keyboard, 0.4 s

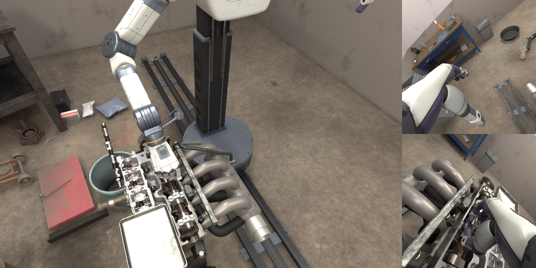R -106 740 490, -1 100 1, 52 1 -85, 4, tips 17 32 106, 20 59 108, 7 44 64, -10 41 58, -22 41 52. L 363 216 507, 0 100 0, -44 0 90, 96, tips 15 12 123, 21 -106 124, 4 -106 125, -13 -107 122, -28 -104 102. Base. Camera 1474, -1 74 68, 100 1 0

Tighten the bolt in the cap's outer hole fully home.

R> s1 q31 x1 index -1 2 0 middle 0 -1 4 ring 0 0 2 little 1 -1 2
